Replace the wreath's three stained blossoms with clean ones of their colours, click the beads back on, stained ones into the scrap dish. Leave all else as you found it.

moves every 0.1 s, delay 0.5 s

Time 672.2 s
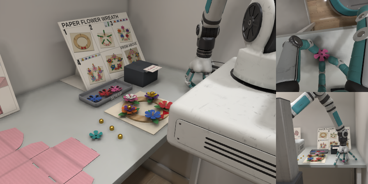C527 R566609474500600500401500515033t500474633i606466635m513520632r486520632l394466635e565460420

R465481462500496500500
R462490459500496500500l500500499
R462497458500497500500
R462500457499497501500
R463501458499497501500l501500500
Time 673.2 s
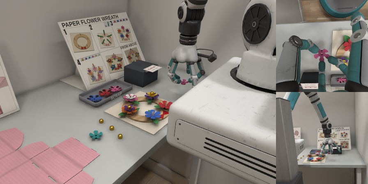C527 R539591445501600501400501506032t500474633i597468641m513519632r486519632l402468640e552440393

R498511498
R500506500
hold
hold
hold
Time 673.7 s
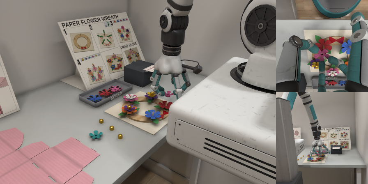C527 R526595431501600501400501503032t500474633i597468641m513519632r486519632l403469640e545441391

hold
R501499500
hold
hold
R501500500
R502502500
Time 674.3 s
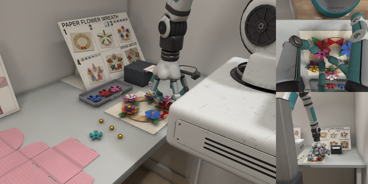C527 R526599431500600501400500503032t500474633i597468641m513519632r486519632l403469640e544443394

R502504500
R502505500
R501505500
R501504500
R501503499
R501503499
R501504499
R501503500
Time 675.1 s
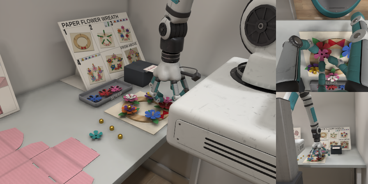C527 R526600431500600501400500503032t500474633i597468641m513519632r486519632l403469640e543444396

R501502500r501498499
R501501500
hold
hold
Rt500502499m500498499r501499500
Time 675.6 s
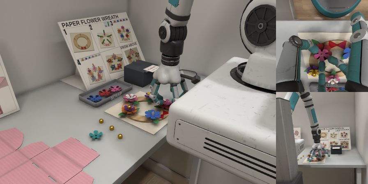C527 R526603431500600501400500503032t500474632i597468641m513519632r486519632l403469640e542445398

R502499500t500501500m500499500
Rt500499500m500501500r499500500
Rr499500500
Rt500498500m501501500r499501500
Rt500498500r499501500
Rt500496500m502502500r498503500
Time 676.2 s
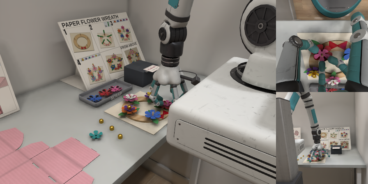C527 R526604431500600501400500503032t500475632i597468641m514519633r486519632l403469640e542446398

Rt500496500i505498497m504505500r496505500l495498497
Ri510497493l491497495
R500499499i511496492m502503500l491497494
R500498499i509497492l491497493
R501495499i507498494
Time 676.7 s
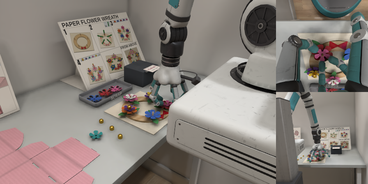C527 R527603431500600501400500503035t500473633i597468641m514521633r485520633l403469640e542445398

R501491499l494498494
R498484497
R493479493500502500500i503499497l495498495
R482478486500506500500
R471481479499510500500
